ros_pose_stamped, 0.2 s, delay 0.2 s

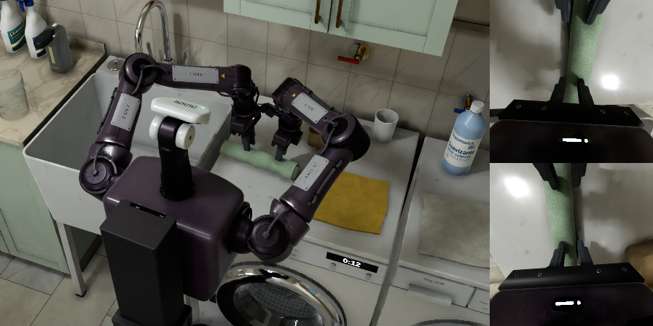R 548 -78 63, 0 14 -99, 100 -5 0, 24. L 553 32 57, -1 -13 -99, -100 5 0, 24. Base. Camera -737 -508 1361, 65 28 -70, 41 -91 1
right_pose: {position: {x: 0.5476, y: -0.0781, z: 0.0629}, orientation: {x: -0.724, y: -0.686, z: -0.049, w: 0.049}}
right_gripper: {position: 0.0237}
left_pose: {position: {x: 0.5534, y: 0.0323, z: 0.0574}, orientation: {x: 0.688, y: -0.722, z: 0.046, w: 0.048}}
left_gripper: {position: 0.0240}
base: {forward: 0.0000, left: 0.0000, turn_left: 0.000}

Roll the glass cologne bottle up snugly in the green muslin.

right_pose: {position: {x: 0.5304, y: -0.0774, z: 0.0729}, orientation: {x: -0.724, y: -0.686, z: -0.050, w: 0.048}}
left_pose: {position: {x: 0.5534, y: 0.0323, z: 0.0570}, orientation: {x: 0.688, y: -0.722, z: 0.047, w: 0.048}}
left_gripper: {position: 0.0239}
base: {forward: -0.0001, left: 0.0002, turn_left: 0.000}
